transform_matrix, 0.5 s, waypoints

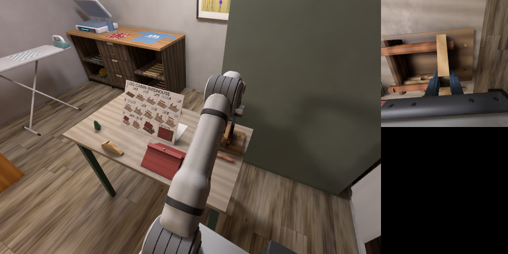R 157 -678 145, 0 0 -100, -99 -15 0, 20. Base. Head -59 42. Camera -34 78 793, 38 -64 -67, -86 -51 0
matrix: 0.151 -0.989 -0.001 0.157 -0.989 -0.151 0.000 -0.678 0.000 0.001 -1.000 0.145; gripper: 0.020
base: 0.000 0.000 0.000
head: -1.035 0.735

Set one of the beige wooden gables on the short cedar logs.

matrix: 0.151 -0.989 -0.001 0.157 -0.989 -0.151 -0.002 -0.678 0.002 0.001 -1.000 0.145; gripper: 0.030
